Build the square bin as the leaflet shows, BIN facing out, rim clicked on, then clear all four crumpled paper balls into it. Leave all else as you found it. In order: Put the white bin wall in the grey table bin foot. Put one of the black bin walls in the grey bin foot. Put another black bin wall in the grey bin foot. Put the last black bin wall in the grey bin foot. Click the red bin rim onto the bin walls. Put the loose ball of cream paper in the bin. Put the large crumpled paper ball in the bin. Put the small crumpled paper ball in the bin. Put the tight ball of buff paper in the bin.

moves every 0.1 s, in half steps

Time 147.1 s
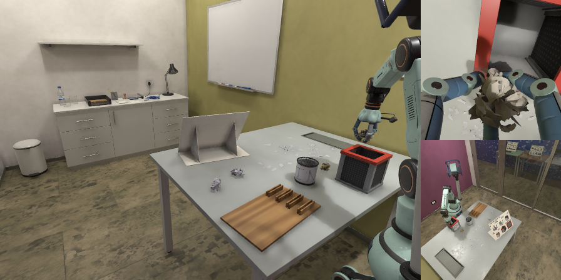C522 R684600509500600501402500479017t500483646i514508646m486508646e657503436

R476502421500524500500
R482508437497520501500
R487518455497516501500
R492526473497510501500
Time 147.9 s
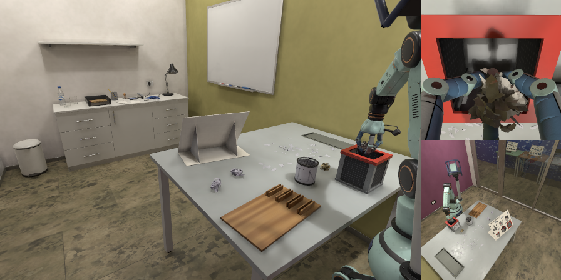C522 R680609495500600500400500494017t500483646i514508646m486508646e654499427

hold
hold
R500496500
Rt500496501i504502501m496502501
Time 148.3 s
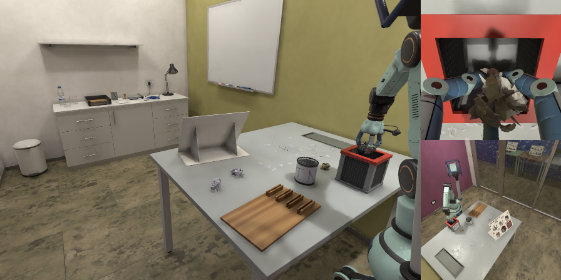C522 R679609495500600500400500494017t500483646i514508646m486508646e654499427

Rt500487501i511507501m488507501
R502498501t500481501i517510501m483510501
Rt500483500i515509500m485509500
R500500500m490506500
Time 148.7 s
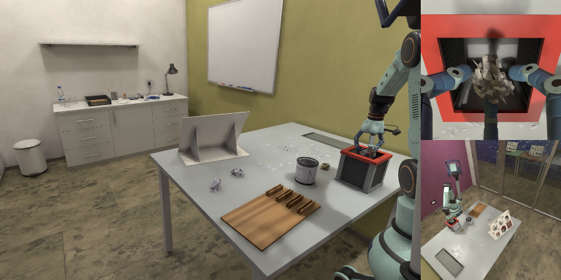C522 R680608495500600500400500494055t500464647i530517647m470517647e654499427

hold
Rt500499500i502501500m498501500
hold
hold
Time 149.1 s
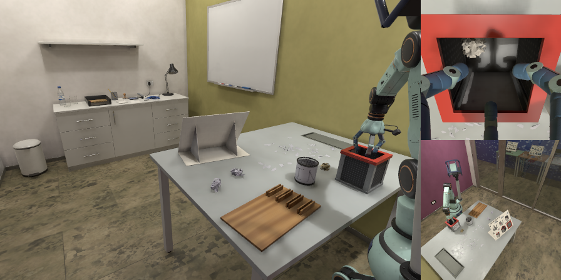C522 R680609495500600500400500494060t500461647i533519647m467519647e654499427

R500488500t500497500i503502500m497502500
R498474499t500485500i514508500m487508500
R488468499t500479500i519511500m482510500
R476466501
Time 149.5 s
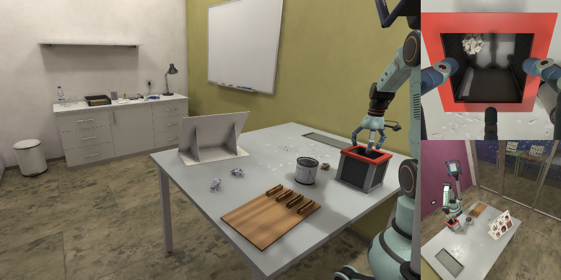C522 R678603495500600500400500494092t500445647i547527647m454527647e653499424

R456472504500502500500
R435480507500504500500
R417490509500506500500
R404498511499506502500m499501500
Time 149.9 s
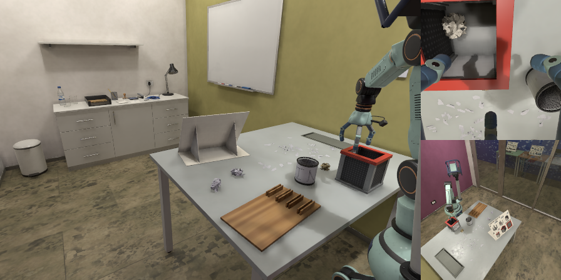C522 R662599497501600500400501497103t500440647i552530647m449529647e650498420

R397504513499506502500
R396506515501506503500
R397508513501508503500
R398512512501508503500
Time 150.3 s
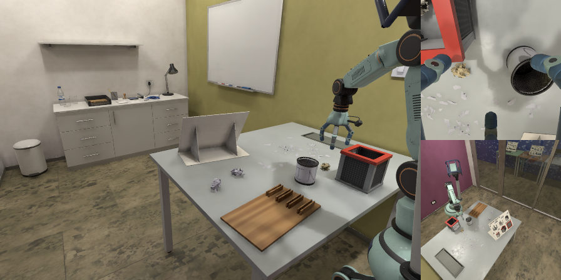C522 R639601500500600500400500503104t500440647i552530647m449530647e648499422

R397514511501508503500
R392514510499508502500
R396512512500506500500
R396512515501506503500
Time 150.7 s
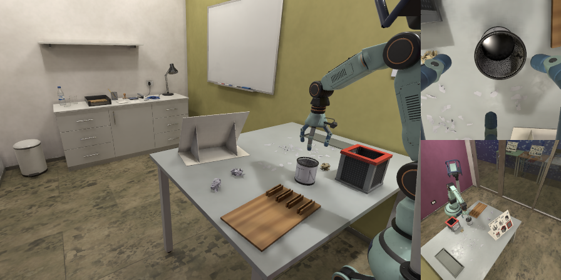C522 R616603502501600500400501508104t500440647i552530647m448530647e643501428

R400512513501508503500
R398512509501508503500
R398514509501508503500
R401514511501506503500
